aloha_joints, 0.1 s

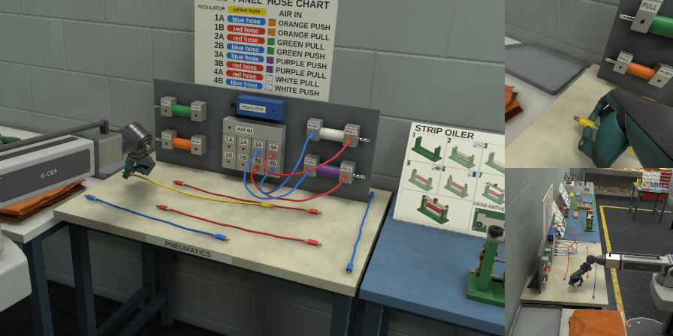R joints -2 86 79 30 -57 -12, 686 135 37, -13 39 -91, 98 21 -5, 0, tips 18 36 104, 19 59 103, 7 32 70, -8 28 64, -17 31 55. Torso joints 574. Base. Camera -456 -975 719, 80 46 -38, 51 -86 4
[-0.034, 1.507, 0.079, 0.527, -0.995, -0.204, 0.00, 0.018, 0.036, 0.104, 0.019, 0.059, 0.103, 0.007, 0.032, 0.070, -0.008, 0.028, 0.064, -0.017, 0.031, 0.055, 0.574, 0.000, 0.000, 0.000]

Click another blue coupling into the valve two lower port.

[-0.061, 1.475, 0.043, 0.571, -1.012, -0.294, 0.00, 0.021, 0.060, 0.085, 0.024, 0.037, 0.085, 0.007, 0.033, 0.070, -0.008, 0.028, 0.063, -0.016, 0.031, 0.056, 0.574, 0.000, 0.000, 0.000]
